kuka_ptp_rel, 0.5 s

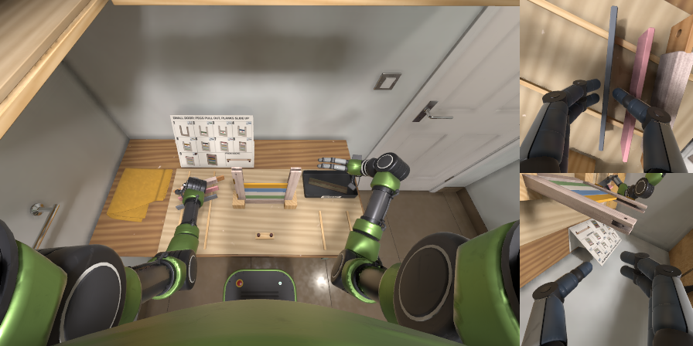R joints 28 4 101 34 -90 -110, 536 -249 342, 33 88 -35, -33 45 83, 39, tips 0 -29 145, 12 28 146, -12 27 146. L joints 5 5 68 -27 -42 -155, 501 317 62, -13 17 -98, 94 33 -7, 17, tips 0 18 145, 12 -17 147, -12 -17 146. Torso joints 834. Base. Head 0 60. Camera 100 0 1042, 49 0 -87, 0 -100 0

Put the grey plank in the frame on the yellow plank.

R: GRIP(39.7)
L: PTP_REL {A1 0.11, A2 0.23, A3 -0.87, A4 -0.28, A5 0.63, A6 0.32}
L: GRIP(3.0)
L: SET_thumb({thumb_x 0.0, thumb_y -7.9, thumb_z -1.5})
L: SET_index({index_x 0.0, index_y 7.4, index_z -1.4})
L: SET_middle({middle_x 0.0, middle_y 5.6, middle_z -0.9})
